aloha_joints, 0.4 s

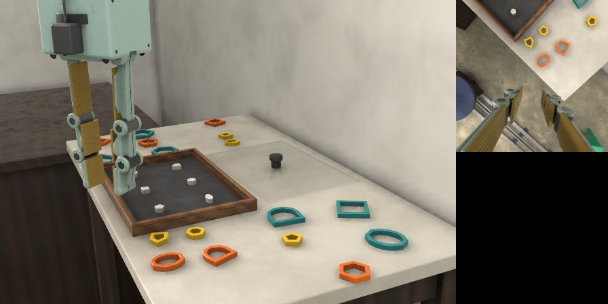R joints 27 48 93 -2 40 -62, 776 -386 181, -2 -1 -100, 60 -80 -1, 43. Torso joints 230. Camera 647 -1132 459, 36 87 -33, 92 -39 -3
[0.471, 0.844, 1.618, -0.027, 0.697, -1.090, 0.24, 0.230]

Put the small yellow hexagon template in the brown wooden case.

[0.361, 0.951, 1.447, 0.002, 0.742, -1.187, 0.24, 0.230]
